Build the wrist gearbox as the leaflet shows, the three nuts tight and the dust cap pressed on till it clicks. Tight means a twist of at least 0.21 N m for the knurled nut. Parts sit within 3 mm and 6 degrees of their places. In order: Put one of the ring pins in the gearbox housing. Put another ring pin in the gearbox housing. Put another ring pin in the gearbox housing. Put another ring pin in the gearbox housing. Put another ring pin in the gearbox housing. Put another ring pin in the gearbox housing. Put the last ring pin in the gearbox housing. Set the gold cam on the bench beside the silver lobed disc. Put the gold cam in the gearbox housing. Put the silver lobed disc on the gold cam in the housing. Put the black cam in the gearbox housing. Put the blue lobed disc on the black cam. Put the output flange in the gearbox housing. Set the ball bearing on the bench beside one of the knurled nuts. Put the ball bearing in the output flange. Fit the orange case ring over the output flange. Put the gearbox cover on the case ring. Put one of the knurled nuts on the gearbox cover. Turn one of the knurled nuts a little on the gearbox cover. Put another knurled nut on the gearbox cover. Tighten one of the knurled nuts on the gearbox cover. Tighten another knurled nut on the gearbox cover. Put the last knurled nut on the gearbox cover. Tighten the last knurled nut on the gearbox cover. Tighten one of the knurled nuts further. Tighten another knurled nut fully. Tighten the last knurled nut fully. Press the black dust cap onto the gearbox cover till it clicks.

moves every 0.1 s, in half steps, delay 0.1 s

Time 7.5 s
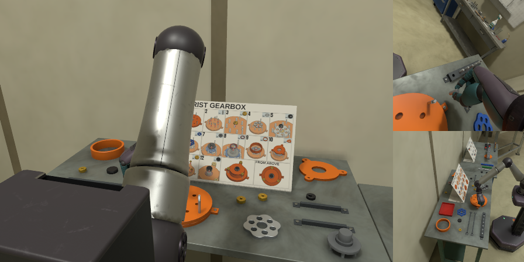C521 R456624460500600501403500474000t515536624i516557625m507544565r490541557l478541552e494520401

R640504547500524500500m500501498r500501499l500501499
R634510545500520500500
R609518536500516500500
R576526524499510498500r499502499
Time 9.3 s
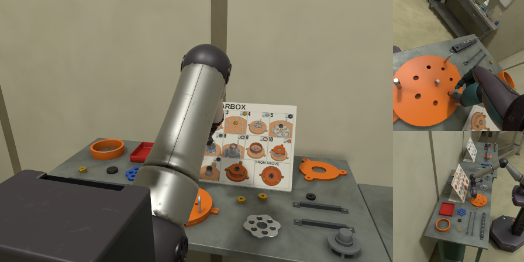C521 R484630472504600500401504490001t515536624i516557625m507545562r490543556l478542551e504528405

R501512497
R501514497
R501514497
R501514497
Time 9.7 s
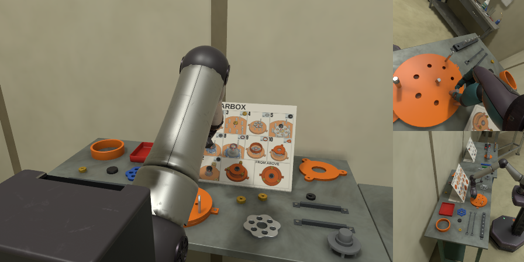C521 R484633472504600500401504490001t515536624i516557625m507545562r490543556l478542551e503529406

R499510498
hold
R501498497
hold
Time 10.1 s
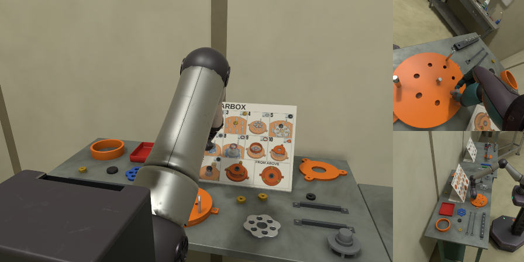C521 R484634472504600500401504490001t515535624i516557625m507545562r490543556l478542551e503530407

hold
hold
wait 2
R500498500t501507498i501493498
Rt500501500i500499500
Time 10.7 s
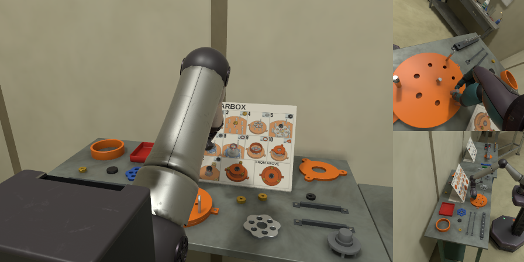C521 R484634472504600500401504490001t515535624i516557625m507545562r490543556l478542551e503530407

Rt500498500i500502500
Rt500496500i500504500
Rt500494500i499507500m500500502r500499501l500499501
Rt500494500r500499502l500500503
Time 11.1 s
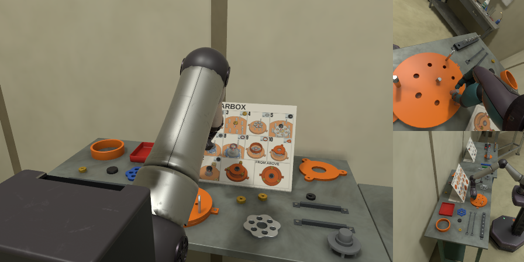C521 R484634472504600500401504490005t515532625i516560625m507545562r490543556l478542551e503530407

Rt500497500m500499507r500498506l500499504
Rm500497506r500499504l501498506
Rt500501500m500499507r500499507
Rm499500505l501500502
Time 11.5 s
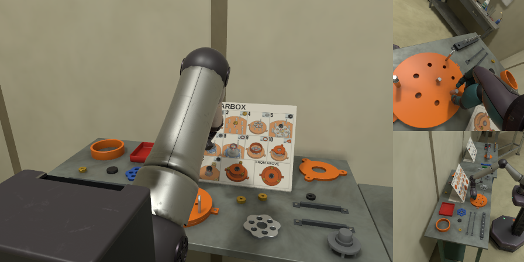C521 R484634472504600500401504490011t515528625i515565626m507543569r490541561l478540556e503530407

R501490497r500499503l501500502
R498468496m500500502r500500502
R486450493501496502500
R452442484501490502500
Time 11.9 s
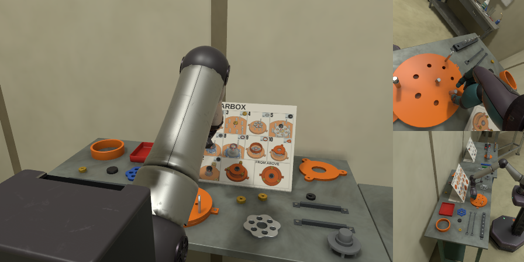C521 R484630472504600500401504490010t515529625i515565626m506543573r490540566l479540559e503528405

R417450474501482502500
R391464468499476503500
R380478464499472503500
R378488463499470503500
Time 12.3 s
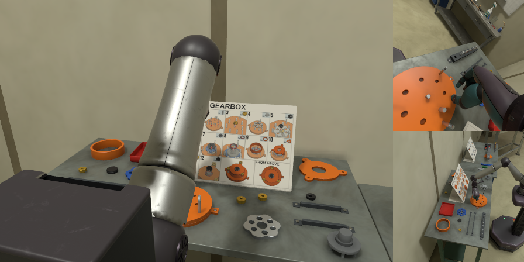C521 R471624468503600501402503480010t515529625i515565626m507543574r490541566l479540559e499524403

R375494462499468503500
R375496462499468503500e444500511
R375498462499468503500e442504512
R377500461499468503500e440508512
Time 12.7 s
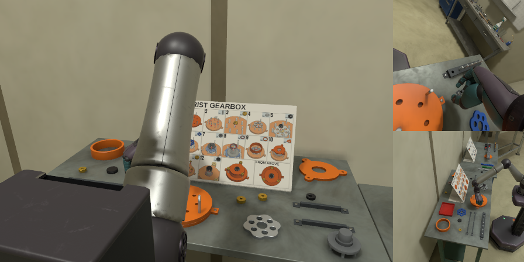C521 R450623462501600500407501463010t515529625i515565626m507543574r490541566l479540559e491522404

R378504463499468503500
R380506462499472503500
R390512466499476503500
R417520474501484502500
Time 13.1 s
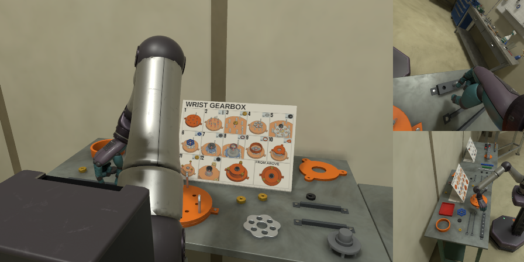C521 R429624456500600500415500447010t515529625i515565626m507543574r490541566l479540559e481524406

R449524483501490502500
R476516489
hold
R498500496
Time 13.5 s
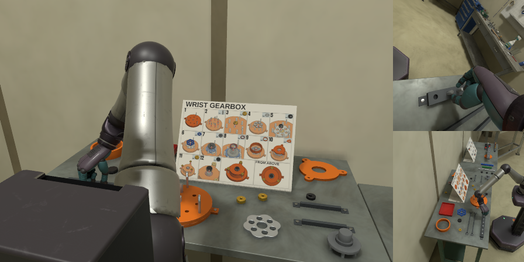C521 R420627454500600500419500442010t515529625i515565626m507543574r490541566l479540559e476527408

R501500497
hold
R501500497
R501510497
R499524498
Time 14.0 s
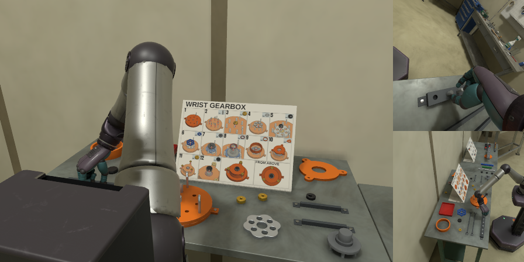C521 R420628454499600500419499442010t515529625i515565626m507543574r490541566l479540559e475527408

R499536498501500497500
R499540498
R499534498
R501524497500500500500
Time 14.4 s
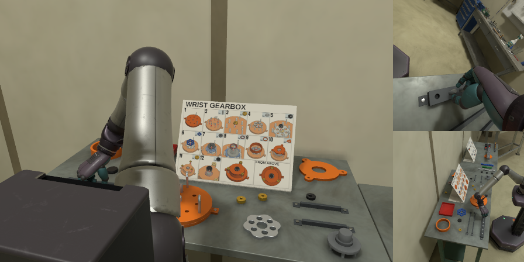C521 R420634454501600500419500442010t515529625i515565626m507543574r490541566l479540559e475531411

R502514499
hold
hold
Rt500504500i501495500
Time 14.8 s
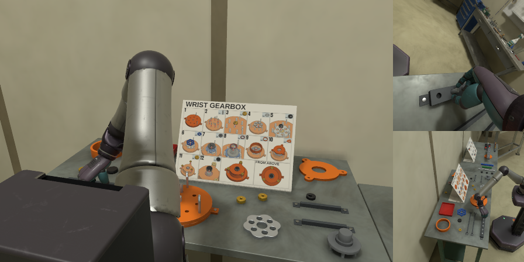C521 R420636454500600500419500442010t515529625i515565626m507543574r490541566l479540559e475532411

Rt500506500i501494500
Ri501493500
Rt500505500i500493500
Rt500505500i500494500
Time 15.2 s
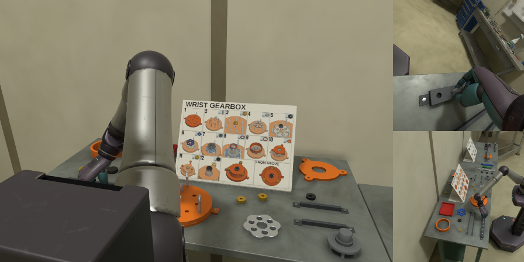C521 R420636454500600500419500442002t515534625i516559626m507543574r490541566l479540559e475532412

Rt500503499i500496499
Rt501507497i502492496m500500499r500500498l500500499
Rt501511496i502488495m500500497r500500497l500500497
R501496497t501512496
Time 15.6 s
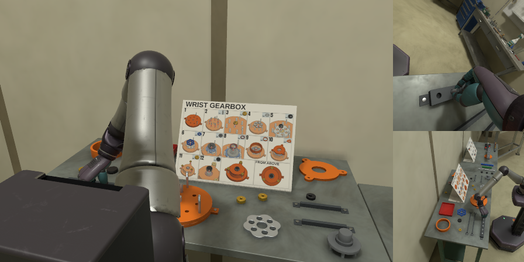C521 R420636454500600500419500442000t515535624i516557625m507543573r490541565l478540558e475532412

R501486497t501512496m500500497r500500497
R503474497m500500497r500500497l501501498
R517460499m500500497l501501498
R538450503500498500500m500500497r500500497l501501498
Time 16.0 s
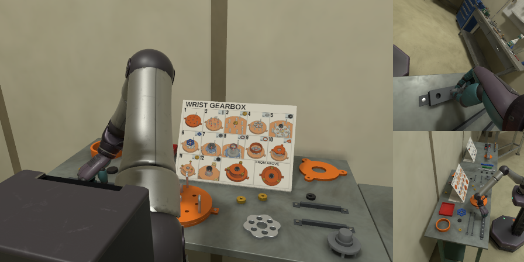C521 R420634454500600500419500442000t515535624i516557626m507543569r490540561l479540555e475531411

R574452510500496500500
R604462514500494500500i502488496m500500497r500501497l500500498e540480487
R625474518500492500500
R633482517500490500500t502511497m500500497r500501498l500500498
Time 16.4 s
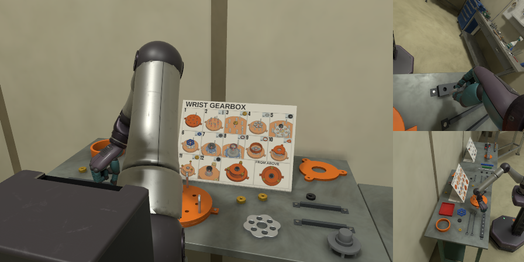C521 R435626457500600500420500440000t515535624i516557626m507543565r490541558l479541553e482526408

R636488518500490500500
R636492518500490500500m500501498r500501498l500501499
R637496520500490500500
R637500520500490500500
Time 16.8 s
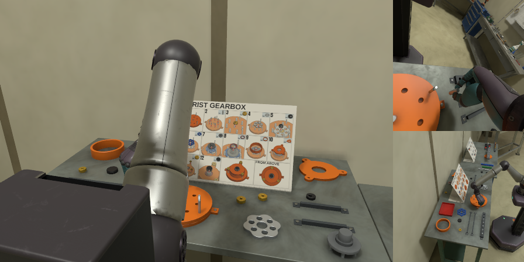C521 R457625460500600500424500435000t515535624i516557626m507544563r490542556l478541551e491527407

R637502520500490500500
R637502520499490498500e543530510
R636504518499492498500e541534511
R633508517499492498500e540538513
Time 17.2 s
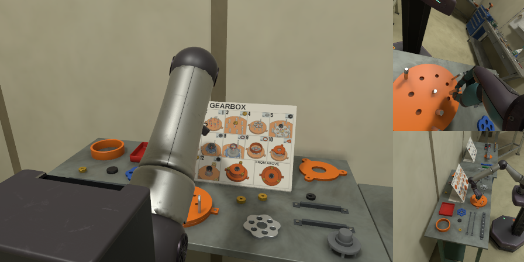C521 R477625463500600500427500431000t515535624i516557626m507545563r490542556l478542551e498530408

R609516512
R580524509500496500500
R545522505
hold
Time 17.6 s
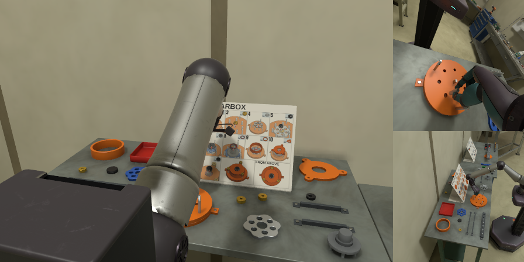C521 R494628466500600500429500429000t515535624i516557626m507545563r490542556l478542551e504536410

hold
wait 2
R501500497
R500504496
R500508496
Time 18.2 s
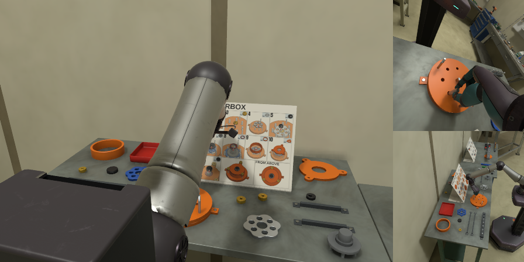C521 R496630466500600500429500429000t515535624i516557626m507545563r490542556l478542551e505538411

R498510496
R499510498
R499512498
R501512497
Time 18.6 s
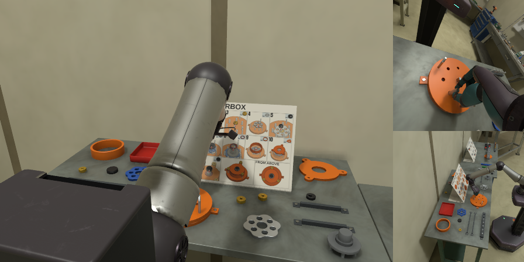C521 R495631466500600500429500429000t515535624i516557626m507545563r490542556l478542551e505538411

R501512497
R501510497
R501510497
R501510497
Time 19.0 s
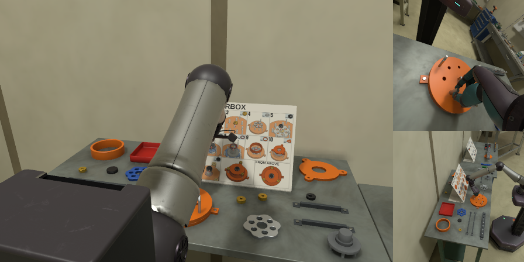C521 R495633466500600500429500429000t515535624i516557626m507545563r490542556l478542551e505539412

hold
hold
hold
hold
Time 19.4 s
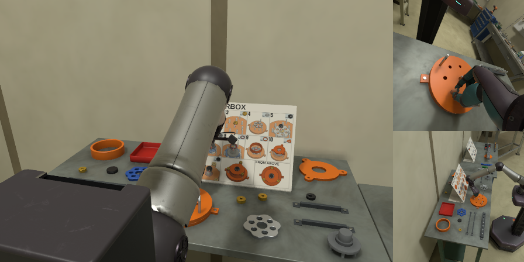C521 R495635466500600500429500429000t515535624i516557626m507545563r490542556l478542551e505540412

Rt501507498i501493498
Rt500501500i500499500
Rt500498500i500502500
Rt500496500i500503500
Rt500493499i499508499m500500502r500499501l500499501
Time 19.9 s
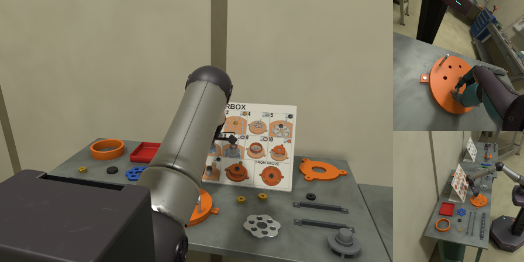C521 R495635466500600500429500429002t514534625i516558626m507545563r490542556l478542551e505540412

Rt500494500m500498504r500497503l500498504
Rt500497500i499505500m500499507r500499506l500499503
Ri500501500m500500504r500499505l501498503
R499488498t501501500m500500503l501499504
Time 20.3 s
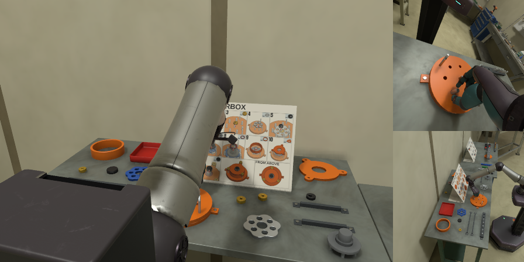C521 R495635466500600500429500429011t514528624i515566625m507543567r490540559l478540554e505540412

R497464497m499500502r500500502
R478446494r500500502l500501503
R439442489m500500502r500500502l500500502
R399454487m500500502r500500502
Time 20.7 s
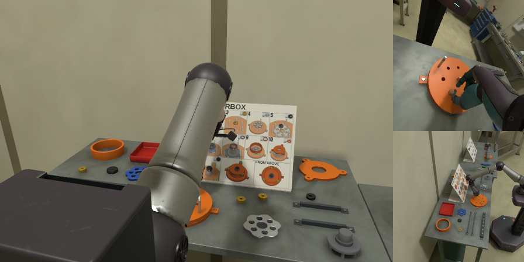C521 R495631466500600500429500429011t515528624i515565625m506543570r490540563l479539558e505538411

R372468485m500500502r500500502
R362480483m500500502
R360486482e438478498
R360492482m500501502
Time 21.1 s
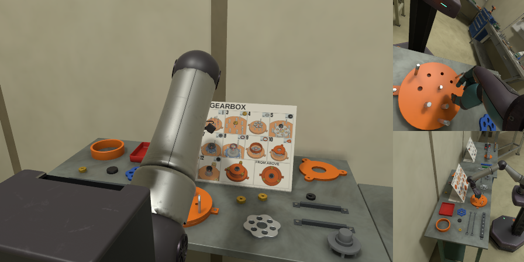C521 R476625464500600500430500429010t515528624i515565625m506543573r490540566l478539559e498531409

R360494482
R361496481
R361498481
R360500482
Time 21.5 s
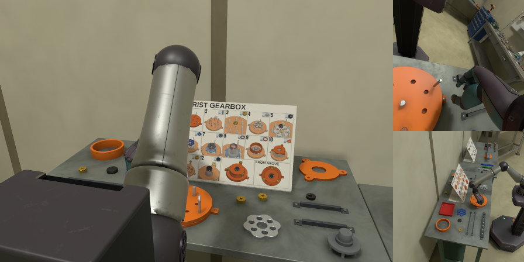C521 R452624461500600500430500429011t515528624i515565625m506544574r490540566l478539559e487529409

R360502482
R360502482
R361504481e428518509
R373510482
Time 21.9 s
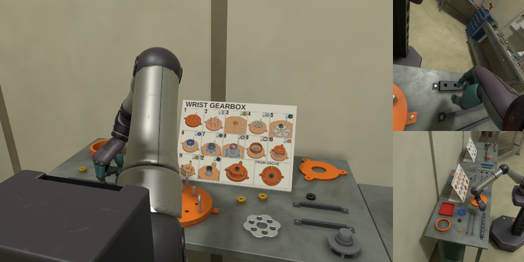C521 R429624459500600500430500429011t515528624i515565625m506544574r490540566l478539559e477530411

R402520485
R437524490
R469516494
hold
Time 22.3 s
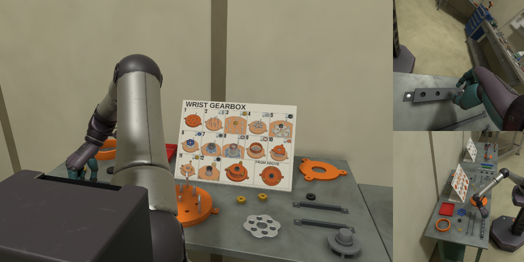C521 R411627457501600500430500429011t515528624i515565625m506544574r490540566l478539559e468534412

hold
hold
hold
R503512497
R504526498
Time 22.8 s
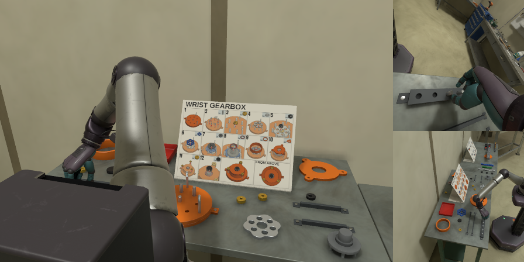C521 R409628457500600500429500429011t515528624i515565625m506544574r490540566l478539559e467535413

R504536498
R504536498
R503528497
R503520497
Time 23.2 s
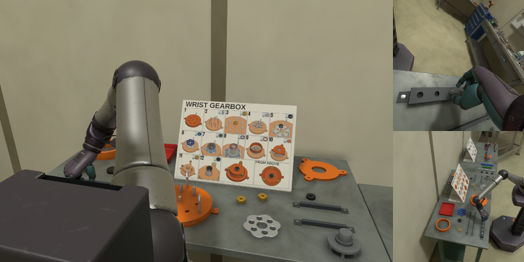C521 R409634457500600500429500429011t515528624i515565625m506544574r490540566l478539559e467538414

hold
R501504497
hold
Rt500504500i500495500
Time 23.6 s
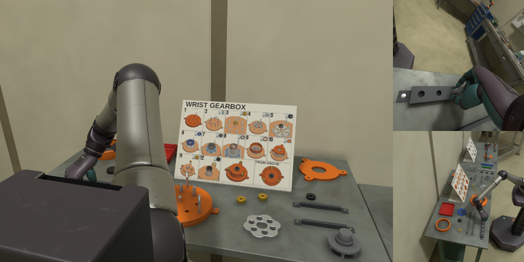C521 R410636457500600500429500429011t515528624i515565625m506544574r490540566l478539559e467539415

hold
Rt500504500i500495500
Rt500504500i501495500
Rt500504500i501495500
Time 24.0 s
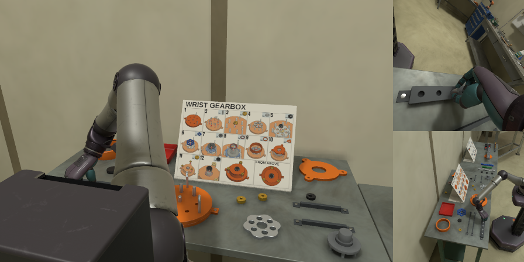C521 R410636457500600500429500429005t515532624i515561625m506544574r490540566l478539559e467539415

Rt500504500i501495500
Rt500502499i500497499
Rt500506498i501493497m500500498r500501499l500500499
Rt501510497i502489496m500500497r500500497l501500497
